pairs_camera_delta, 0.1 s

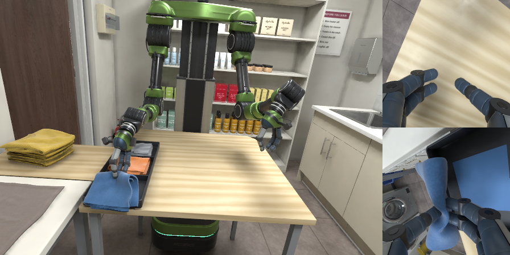R -254 162 785, -10 97 -21, 15 23 96, 3, tips 0 -14 144, 12 6 145, -12 4 145. L 306 78 919, -8 94 34, -90 8 -43, 24, tips 0 21 146, 12 -20 147, -12 -20 147. Base. Camera 534, 8 -94 -34

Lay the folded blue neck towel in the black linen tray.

R: position x=+0 y=+1 z=+4 rotation rx=+0.0 ry=-0.1 rz=+0.0 grip=-3 thumb thumb_x=+0 thumb_y=+22 thumb_z=-12 index index_x=+0 index_y=-16 index_z=-9 middle middle_x=+0 middle_y=-16 middle_z=-8 | L: position x=+0 y=+0 z=+0 thumb thumb_x=+0 thumb_y=+0 thumb_z=+0 index index_x=+0 index_y=-1 index_z=+0 middle middle_x=+0 middle_y=+0 middle_z=+0 | base forward=+0 left=+0 turn_left=+0.0
